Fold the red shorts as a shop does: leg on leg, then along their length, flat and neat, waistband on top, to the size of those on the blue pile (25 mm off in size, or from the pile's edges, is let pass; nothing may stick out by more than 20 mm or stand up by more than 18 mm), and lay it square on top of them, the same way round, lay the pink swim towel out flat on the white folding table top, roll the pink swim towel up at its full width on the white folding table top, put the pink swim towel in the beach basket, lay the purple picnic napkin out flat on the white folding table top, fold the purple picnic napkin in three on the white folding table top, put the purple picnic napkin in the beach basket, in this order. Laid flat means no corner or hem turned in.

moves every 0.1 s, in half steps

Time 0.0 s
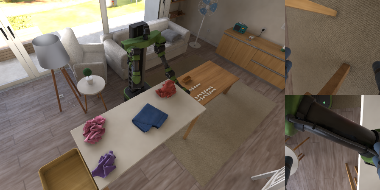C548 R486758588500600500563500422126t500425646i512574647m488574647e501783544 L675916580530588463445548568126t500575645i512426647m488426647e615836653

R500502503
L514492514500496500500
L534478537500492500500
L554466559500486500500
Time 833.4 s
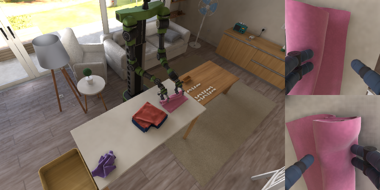C548 R586828528528588463447547571059t500461645i512537646m488538646e494772611 L628816547529588463556453432060t500539645i512462646m488462647e579770663

Rm500500501 L474498538
L471526541
Ri500503501 L476558534
L488574520
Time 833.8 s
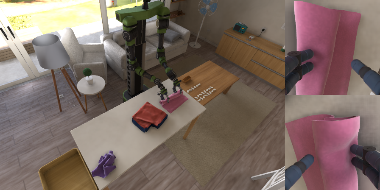C548 R586828528528588463447547571059t500461645i512536646m488538647e494772611 L624820553529588463556453432060t500539645i512462646m488462647e577771669

L498576504
Ri500504501 L506558495
L506538495
Ri500505501m500500499 L506526498i500498501m500494501
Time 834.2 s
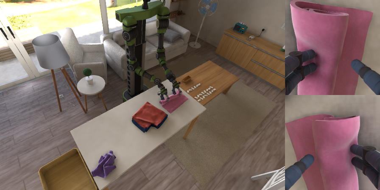C548 R586827528528588463447547571059t500461645i512536647m488538647e494772611 L623826553529588463556453432055t500539645i512465645m488468645e577771668

Lm500492502
Li500495502m500490502
Ri500505500 Lm500489502
L507518499i500494502m500488502
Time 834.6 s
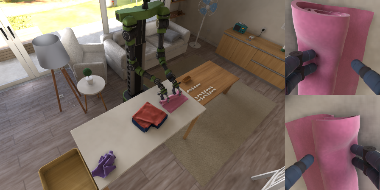C548 R586828528528588463447547571059t500461645i512537647m488538646e494772611 L623826553529588463556453431055t500539645i512465646m488468645e577771668

Ri500506500 L506504501i500493502m500487503
L507486502i500493502m500486503
L505472503i500493502m500485503
L504462505i500494501
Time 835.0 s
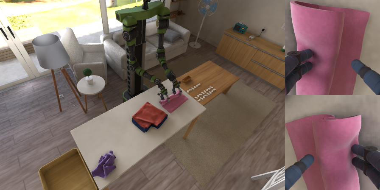C548 R586828528528588463447547571060t500461645i512538646m488539646e494772611 L623823553529589463556454431063t500539645i512459648m488458648e577771669

Ri500505501m500499501 L497460512
L488464520i500499500m500496499
L481488528i500503499m500504499
L478514533i500504499m500508499
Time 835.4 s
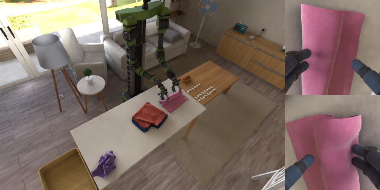C548 R586828528528588463447547571060t500461645i512538646m488538647e494772611 L621818556529588463556453432065t500539645i512459647m488455647e576772673

L483542526i500504499m500508499
Ri500505501 L491556517
L503558500
L513550490
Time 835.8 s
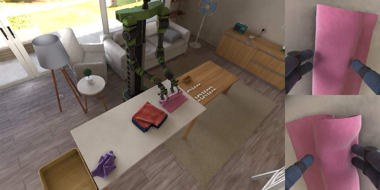C548 R586828528528588463447547571060t500461645i512538647m488538647e494772611 L619826559529588463556453432061t500539645i512461647m488461647e575772676

L513532487m500501500
Rm500499499 L511518491
L506510498
hold
hold
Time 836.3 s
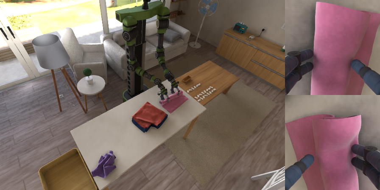C548 R586828528528588463447547571060t500461645i512538647m488538646e494772611 L620828557529588463556453432061t500539645i512461647m488462647e575772673

R504506499t500496500i500509501m500504500 L506500495t500505500i500496500m500496500
R508502497t500492500i500514500m500508500 L511496491t500509500i500493500m500493500
R509498495t500493500i500515500m500509500 L513492487t500509500
R511494494i500515500m500505500 L514490486t500504500
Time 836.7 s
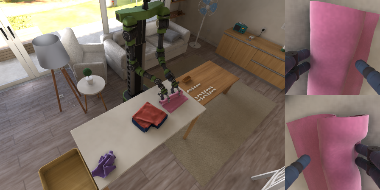C548 R587827528528589463447547571074t500454646i512547647m488545646e495772611 L621827556529588463556453432074t500547646i512456647m488456647e576772672

R509488493 L513484487
R511482491i500507499 L513478487
R513480490m500499500 L514478489
R514482489i500497499 L513480487
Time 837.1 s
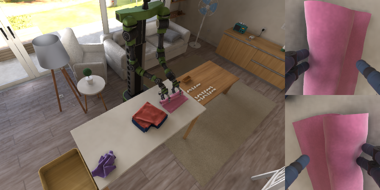C548 R588823526528588463447547571079t500454645i512554646m488546646e496772610 L623823554529588463556453432075t500547646i512455647m488455647e576772671

R516484488i500493500 L514484486
R516486488i500492500 L514484486
R517488486 L518486484
R519488482 L519488482
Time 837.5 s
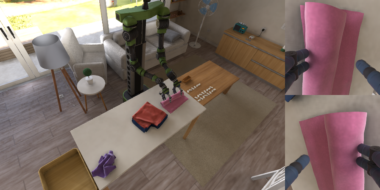C548 R590820524528588463447547571075t500454645i512547646m488546646e497772608 L625820551529588463556453432075t500547646i512455647m488455647e577771668

R521490481 L518490481
R521492481 L519490480
R521494481 L519492480
R521494478 L521494478
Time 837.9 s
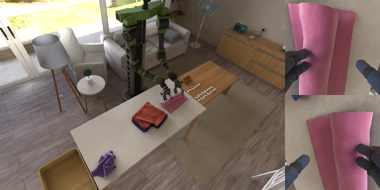C548 R593818520528588463447547571075t500454645i512546646m488546646e501771606 L628818548529588463556453432075t500547646i512455647m488455647e578770665

R521496478 L521496478
R521498478 L521496478
R522498480 L519498480
R521500481 L518500481
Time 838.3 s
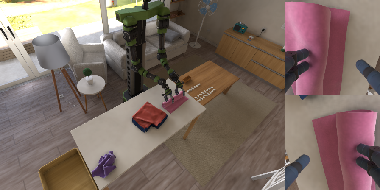C548 R595817517528588463447547571075t500454645i512546646m488546646e504770603 L630817545529588463556453432075t500547646i512455647m488455647e580769661

R519502482 L519500482
R518502484 L519500482
R514504489 L516502488
hold
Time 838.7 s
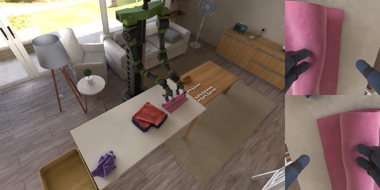C548 R598817514528588463447547571075t500454645i512546646m488546646e507769601 L633817542529588463556453432075t500547646i512455647m488455647e581768658

hold
hold
hold
R501498504508500507500
R497494510514500512500
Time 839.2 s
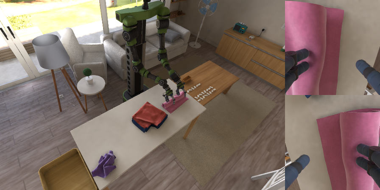C548 R597816514527589464446545571075t500454645i512546646m488546646e507769601 L633817542529588463556453432075t500547646i512455647m488455647e582768658

R494500515518500514500
R491512517517500512500
R489522519514500512500
R491528517513500510500
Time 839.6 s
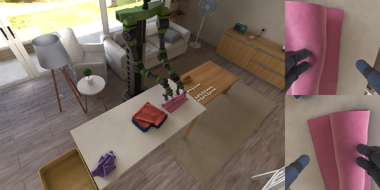C548 R595817517521594473444535575075t500454645i512546646m488546646e508769600 L633817542529588463556453432076t500547646i512455647m488455647e582768658

R494532512510500510500
R499536508511500507500
R501538502508500507500
R503538500508500507500
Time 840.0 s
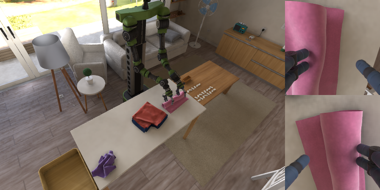C548 R594822519517596478442528577075t500454645i512546646m488546646e509768599 L633817542529588463556453432076t500547646i512455647m488455647e582768658

R503530500
hold
hold
hold
L499496506508500507500
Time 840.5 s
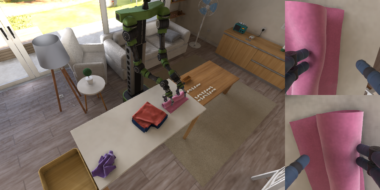C548 R594825519516597479442526577075t500454645i512546646m488546646e510768598 L633817542529588463556453432076t500547646i512455647m488455647e582768658

L496492511514500512500
L493498513518500514500
L488510514517502512500
L487520516514502512500
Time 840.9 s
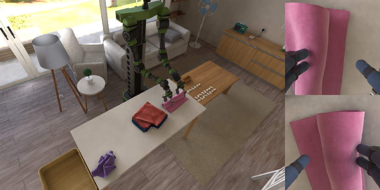C548 R594825519516597479442526577075t500454645i512546646m488546646e510768598 L631816544524592470558462428075t500547646i512455647m488455647e582768656

L488526514513500510500
L493530513510500510500
L498534507509500508500
L501538504509500508500
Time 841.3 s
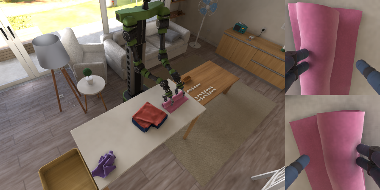C548 R594825519516597479442526577075t500454645i512546646m488546646e510768598 L629820546519595476560470426075t500547646i512455647m488455647e582767656

L503536500508500507500
L503528500
hold
hold
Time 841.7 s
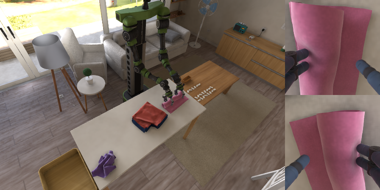C548 R594825519516597479442526577075t500454645i512546646m488546646e510768598 L629825546516596479561474425076t500547646i512454647m488455647e583766654

L503506500
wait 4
L503506500
hold
hold
Rt500505500i500494500m500495500 Lt500495500i500505500m500505500
hold
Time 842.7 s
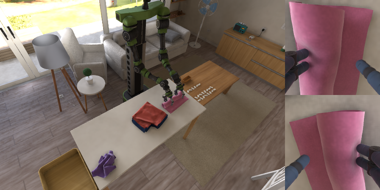C548 R594825519516597479442526577075t500454645i512546646m488546646e510768598 L629825547516597479561474425075t500547646i512454647m488455647e583766654

Rt500505500m500495500 Lt500495500i500505500m500505500
Rt500505500i500495500m500495500 Lt500495500i500505500m500505500
Rt500505500i500495500m500495500 Lt500495500i500505500m500505500
Rt500505500i500495500m500495500 Lt500495500i500505500m500505500
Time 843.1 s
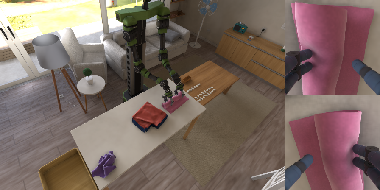C548 R594825519516597479442526577061t500461646i512539646m488539646e510768598 L629825547516597479561474425062t500540646i512461647m488461646e583766654

Rt500505500i500495500m500495500 Lt500495500i500505500m500505500
Rt500505500i500495500m500495500 Lt500495500i500505500m500505500
Rt500505500i500495500m500495500 Lt500495500i500505500m500505500
Rt500505500i500495500m500495500 Lt500495500i500505500m500505500
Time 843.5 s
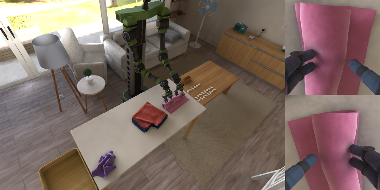C548 R594825519516597479442526577052t500466646i512535646m488535646e510768598 L629825547516596479561474425053t500535646i512465647m488465647e583766654

Rt500505500i500495500m500495500 Lt500495500i500505500m500505500
Rt500505500i500496500m500495500 Lt500495500i500505500m500505500
Rt500505500i500495500m500495500 Lt500495500i500505500m500505500
Rt500505500m500495500 Lt500495500i500505500m500505500
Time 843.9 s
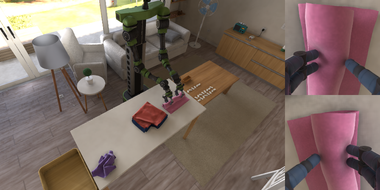C548 R594825519516597479442526577040t500472646i512529646m488529646e510768598 L629825547516596479561474425041t500529646i512471647m488471647e583766654

Rt500505500i500496500m500495500 Lt500495500i500505500m500505500
Rt500505500i500496500m500495500 Lt500495500i500505500m500505500
Rt500505500i500496500m500495500 L503504500t500495500i500505500m500505500
R503506500t500506500i500496500m500495500 L501506502t500495500i500505500m500505500
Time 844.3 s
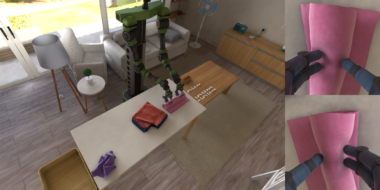C548 R594825519516597479442526577031t500477646i512526646m488525646e510768598 L629825547516596479561474425031t500524646i512475647m488475647e583766654

R501508502t500506500i500496500m500495500 L501506504t500494500i500505500m500505500
R501510504t500506499i500496500m500495500 L498508507t500494500i500505500m500505500
R499510506t500507499i500496500m500495500 L496510508t500494500i500506500m500506500
R499510506i500496500m500494499 L495510509t500494500i500506500m500506500
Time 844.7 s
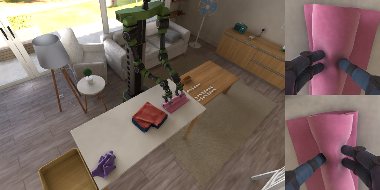C548 R594825519516597479442526577023t500482646i512521646m488521647e510768598 L628826547516596479561474425021t500518646i512480647m488480647e583767655

R498510507t500506499i500496500m500494499 L495510509t500493499i500507499m500506499
R498512507t500501499i500495500m500494499 L495510509t500497499i500507499m500507499
R498512507i500495500 L495512509i500508499
R499512506i500495500m500494500 L497512510m500506500
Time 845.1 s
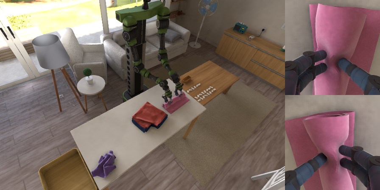C548 R593826520516597479442526577019t500482646i512519647m488519647e509768599 L627826549516596479561474425018t500518647i512482648m488484647e582768656

R500512503t500501500i500495500m500494500 L498510507i500508499m500506500
R501510502t500501500i500495500m500494500 Li500508499m500506500
Ri500494500m500493500 L502508503m500507499
Ri500494499m500493499 Li500506499m500508499
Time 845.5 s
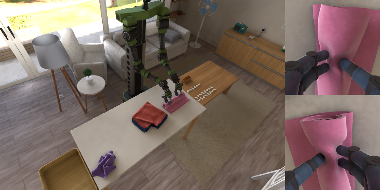C548 R593827521516597479442526577018t500479646i512514647m488515648e509769599 L626827550517596479561473425016t500520647i512486648m488489648e582768657

Ri500494499m500492499 Lt500495499i500503499m500508499
Ri500493499m500492499 Lm500508499
Rm500497499 Lt500493498i500506498m500505498
Ri500494500 Lt500490496i500508497m500507496
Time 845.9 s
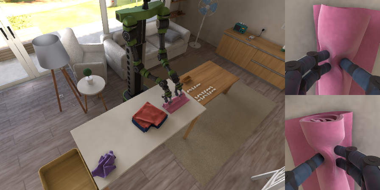C548 R593827521516597479442526577016t500477647i512510648m488512648e509769599 L626827550516596479561473425014t500521647i512487648m488491649e582768657

Ri500493499 Li500508497
Rt500504499i500492499
Rt500505498i500496498m500496498
Rt500509497i500494497m500493497
R501506502 L503506500501500502500t500492498
R496504508505500503500m500494498 L498504507505500503500
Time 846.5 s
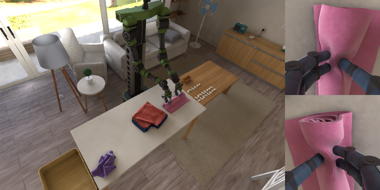C548 R592827521516597479442526577015t500478646i512509648m488511647e508769599 L626827550516596479561474425012t500519646i512489647m488491647e582768657

R489500519508500507500 L493500513508500507500
R484498525512500509500 L488496520512500509500m500506498
R480496529513500510500 L486494524513500510500
R479496532517500512500 L482496529517500515500
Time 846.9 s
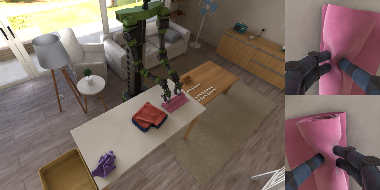C548 R589826525512598485441519578015t500478646i512509648m488511647e507769600 L624826553512598485562481424011t500519646i512489647m488491648e581768658

R476498534521500517500 L479498532519500518500
R474500535525500519500 L477500536523500520500
R474500535526500520500 L474500535525500521500
R474500535526500520500 L473502537526500520500
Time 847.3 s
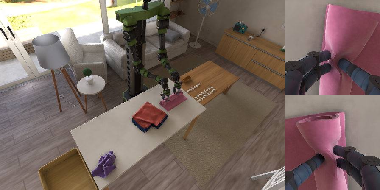C548 R585825530504600496440505580014t500479646i512509648m488512647e507769600 L620825558503600495563494423011t500518646i512489647m488492648e582768658

R474500535526500520500 L473502537526500520500
R474502535525500519500 L474500535526500520500
R473502537526500520500 L474500535525500521500
R473502537526500520500 L474500535525500521500
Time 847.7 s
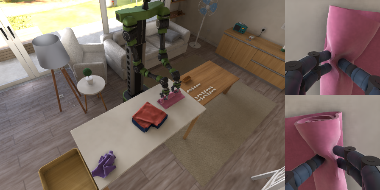C548 R580825537492599512440486579014t500479646i512509648m488511647e508769599 L614825565491599511563514423009t500517646i512489647m488492648e582767656

R473500534526500520500 L473502537525500521500
R475502533526500520500 L473504534526500520500
R476504531526500520500 L475504533526502520500
R478504533527500522500 L476504531527502522500
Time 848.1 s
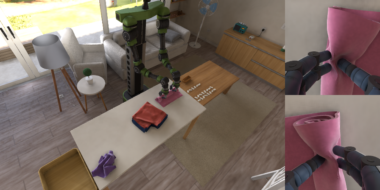C548 R575824543482595525443469576013t500480646i512509648m488511647e510768597 L609825571480595524560531426008t500516645i512489647m488492647e583766654

R478504530527500522500 L478504530527500522500
R478504530527500522500 L479506532527500522500
R476504531527500522500 L479506532527500522500
R478504530527500522500 L479506532526500523500
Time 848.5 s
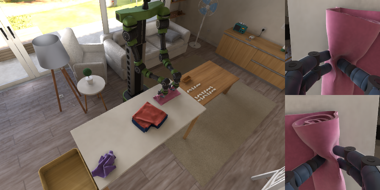C548 R571824548471587539447451570013t500480645i512509648m488511647e513766595 L605824576470587538555549432007t500516645i512490647m488492647e585765650

R476504531527500522500 L479506532526500523500
R478504530527500522500 L478504533527500522500
R480504529527500522500 L478504530527500522500
R485506522526500520500 L481506525526500520500
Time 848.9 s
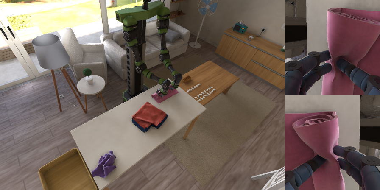C548 R567824553461577551454436561012t500481645i512509648m488511647e516765592 L601824582460577550548564440007t500515645i512490647m488492647e587763647

R490508516525500519500 L490508516523500520500
R495508509524500517500 L495508509522500518500
R496510508522500515500 L496510508522500518500
R497510505522500515500 L496510508522500518500
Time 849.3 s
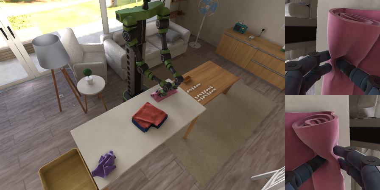C548 R565825555455565561460424552012t500481645i512509648m488511647e520761588 L599825583452565559541576449006t500514645i512490647m488492647e590759641

R497508505521500517500 L496508508521500517500
L499506506514500512500
R500504503508500507500 L501506504
R501504502
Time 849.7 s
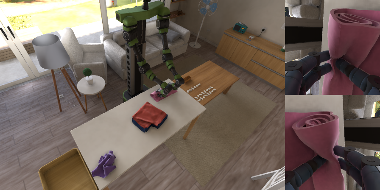C548 R564825556451558565465418546011t500482645i512509648m488511647e525758584 L599825584449557564536582456005t500513644i512490647m488492647e593755635

hold
hold
hold
L511510491488500491500t500499500i500503499m500503498
L516510482475500481500t500506500i500495499m500494499
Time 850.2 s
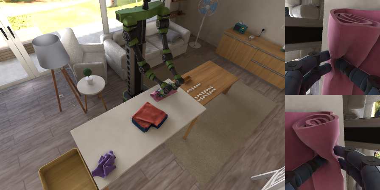C548 R564825556451558566465418546011t500482645i512509648m488511647e525758584 L599825584449558563537581455005t500513644i512490647m488492648e592755635

L516502482465500472500t500513501i500486499m500484499
L510488490460500468500t500516501i500484499m500482499
L503478498458500467500t500515501i500485499m500483499
L498474504460500468500t500512501i500492500m500490500
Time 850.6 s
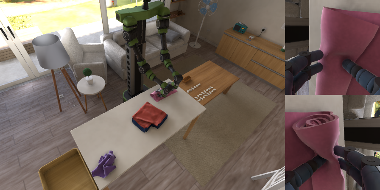C548 R564825556451558566465418546011t500482645i512509648m488511647e525758584 L601825582460577549549564440034t500527645i512475646m488475646e587763647

L499480506471500477500t500506500i500497500m500496500
L501488504t500500501m500500501
Lt500497500m500501500
hold
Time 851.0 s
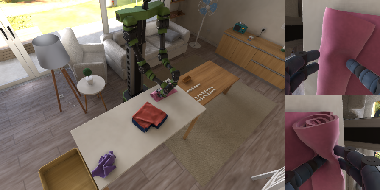C548 R564825556451558566465418546011t500482645i512509648m488511647e525758584 L601822582468586539555550433042t500531646i512472646m488471647e583767655

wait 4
L503502500
hold
hold
L498498504487500490500t500509500i500491500m500491500
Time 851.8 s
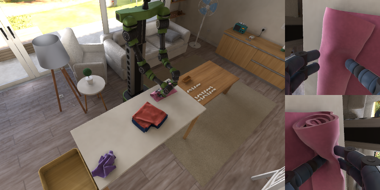C548 R564825556451558566465418546011t500482645i512509648m488511647e525758584 L600822582468586539555550433040t500529645i512472646m488472647e583767655

L496494508474500480500t500517500i500483500m500483500
L493490513464500470500
L491488515460500468500
L488494520460500468500
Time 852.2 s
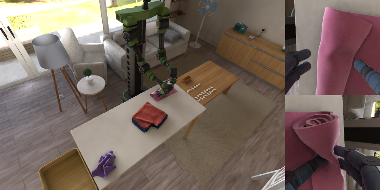C548 R564825556451558566465418546011t500482645i512509648m488511647e525758584 L600820583481595524560531426071t500545646i512456646m488457647e578771667

L485500522461500470500m500498500
L484506525462500471500
L484508525464500470500
L483510526464500470500
